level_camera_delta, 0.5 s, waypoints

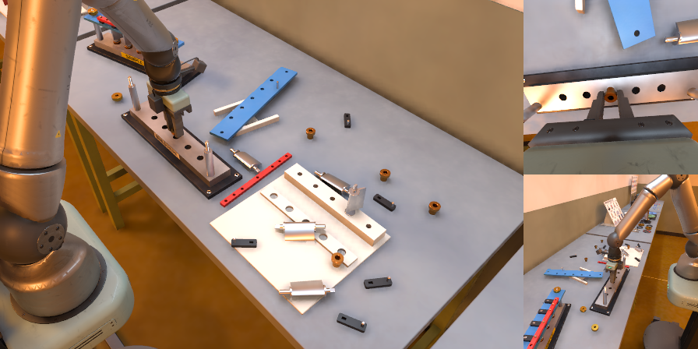R -213 725 857, 1 100 1, 65 0 -76, 23. Camera 782, 0 72 70, 100 1 0

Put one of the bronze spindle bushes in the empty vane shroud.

R499502497500500500478
